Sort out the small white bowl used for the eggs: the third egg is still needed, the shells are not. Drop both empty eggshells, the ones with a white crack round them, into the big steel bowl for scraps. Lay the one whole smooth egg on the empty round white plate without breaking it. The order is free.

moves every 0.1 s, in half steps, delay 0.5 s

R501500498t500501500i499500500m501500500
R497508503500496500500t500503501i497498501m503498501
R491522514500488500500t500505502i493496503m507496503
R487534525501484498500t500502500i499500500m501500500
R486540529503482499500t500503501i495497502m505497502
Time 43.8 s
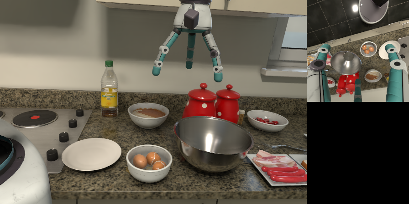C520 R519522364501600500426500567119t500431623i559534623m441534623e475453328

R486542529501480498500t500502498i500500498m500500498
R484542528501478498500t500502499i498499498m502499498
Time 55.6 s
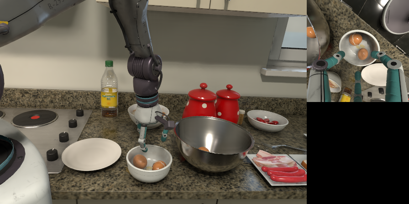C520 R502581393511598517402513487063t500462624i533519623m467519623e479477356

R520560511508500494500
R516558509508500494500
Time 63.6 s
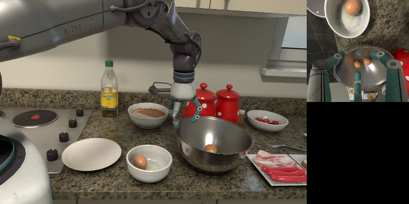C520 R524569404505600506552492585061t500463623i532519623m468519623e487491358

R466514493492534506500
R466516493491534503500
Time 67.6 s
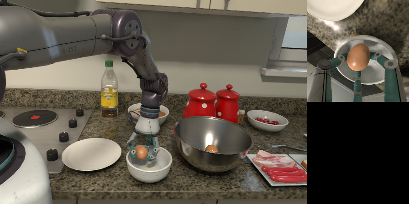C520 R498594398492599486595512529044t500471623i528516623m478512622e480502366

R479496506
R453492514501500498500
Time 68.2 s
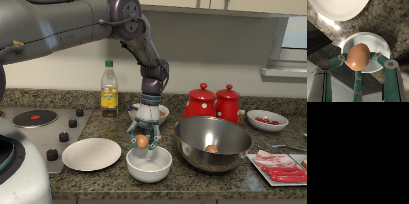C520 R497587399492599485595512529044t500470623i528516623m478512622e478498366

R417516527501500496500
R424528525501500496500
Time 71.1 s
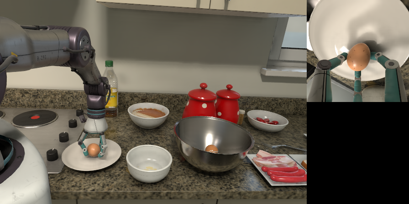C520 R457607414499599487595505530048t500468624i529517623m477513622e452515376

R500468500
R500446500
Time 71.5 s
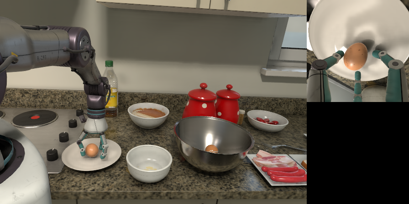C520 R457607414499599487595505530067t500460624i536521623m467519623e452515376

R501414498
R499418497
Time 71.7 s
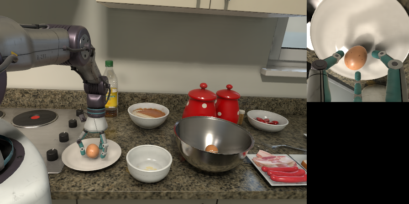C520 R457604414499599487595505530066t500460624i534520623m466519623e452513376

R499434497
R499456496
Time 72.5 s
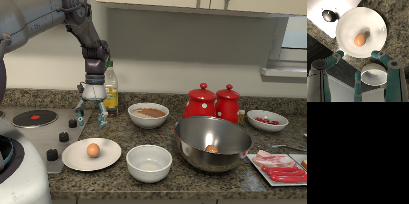C520 R457578415499599487595505530066t500460624i534520623m466519623e452492372

hold
hold
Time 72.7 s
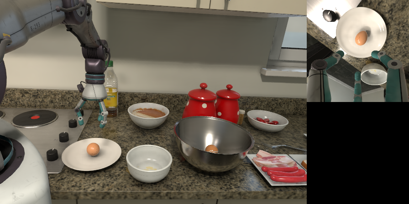C520 R457579415499599487595505530066t500460624i534520623m466519623e452493372

hold
hold
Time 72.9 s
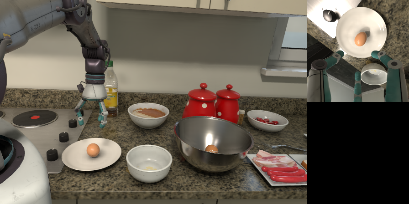C520 R457579415499599487595505530066t500460624i534520623m466519623e452493373

hold
hold
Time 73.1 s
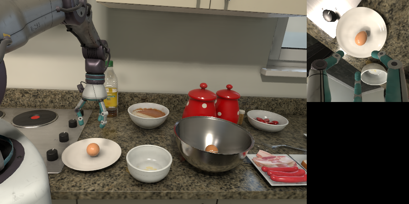C520 R457579415499599487595505530066t500460624i534520623m466519623e452493373

hold
hold
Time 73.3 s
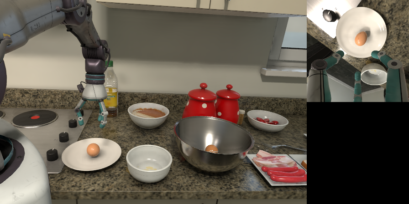C520 R457579415499599487595505530066t500460624i534520623m466519623e452493373

hold
hold
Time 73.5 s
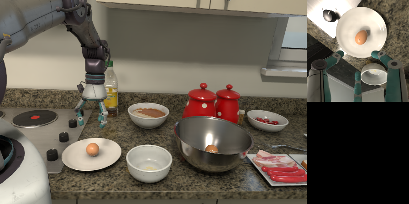C520 R457579415499599487595505530066t500460624i534520623m466519623e452493373

hold
hold
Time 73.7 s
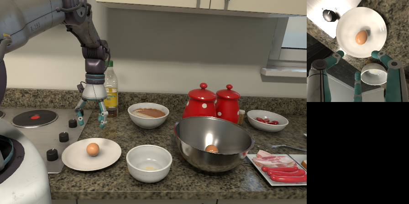C520 R457579415499599487595505530066t500460624i534520623m466519623e452493373

hold
hold
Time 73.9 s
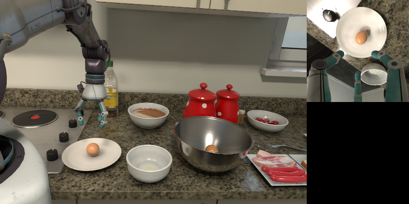C520 R457579415499599487595505530066t500460624i534520623m466519623e452493373

hold
hold
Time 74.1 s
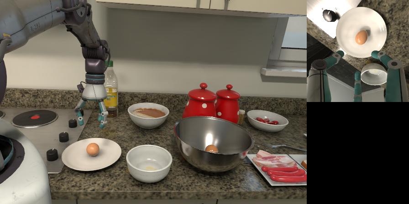C520 R457579415499599487595505530066t500460624i534520623m466519623e452493373

hold
hold
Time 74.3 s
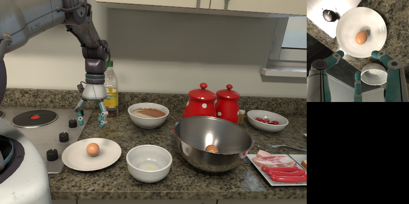C520 R457579415499599487595505530066t500460624i534520623m466519623e452493373

done
